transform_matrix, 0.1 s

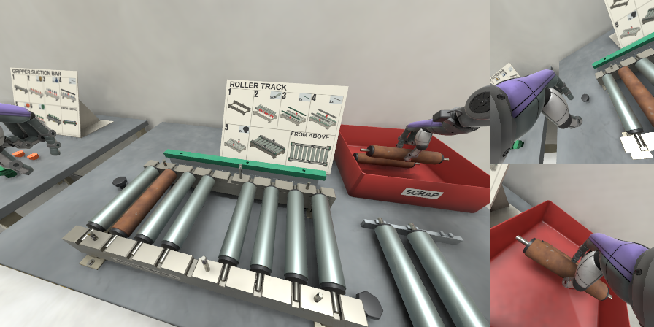R 632 -509 902, -1 1 -100, 98 -18 -1, 20, tips 17 22 124, 16 70 125, 7 45 63, -10 43 56. L 459 404 1011, 0 0 -100, -100 0 0, 26, tips 15 -18 124, 15 -76 125, 7 -43 74, -10 -40 66. Base. Head 0 39. Camera 203 0 1205, 78 0 -63, 0 -100 0
right matrix: 0.177 0.984 -0.010 0.632 0.984 -0.177 0.006 -0.509 0.004 -0.011 -1.000 0.902; gripper: 0.020; thumb: 0.017 0.022 0.124; index: 0.016 0.070 0.125; middle: 0.007 0.045 0.063; ring: -0.010 0.043 0.056
left matrix: -0.002 -1.000 -0.003 0.459 -1.000 0.002 0.000 0.404 0.000 0.003 -1.000 1.011; gripper: 0.026; thumb: 0.015 -0.018 0.124; index: 0.015 -0.076 0.125; middle: 0.007 -0.043 0.074; ring: -0.010 -0.040 0.066
base: 0.000 0.000 0.000
head: 0.001 0.678

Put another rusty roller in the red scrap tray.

right matrix: 0.176 0.984 0.001 0.632 0.984 -0.176 0.001 -0.508 0.001 0.000 -1.000 0.869; gripper: 0.005; thumb: 0.019 0.051 0.115; index: 0.019 0.043 0.115
left matrix: -0.002 -1.000 -0.002 0.458 -1.000 0.002 -0.001 0.404 0.001 0.002 -1.000 1.011
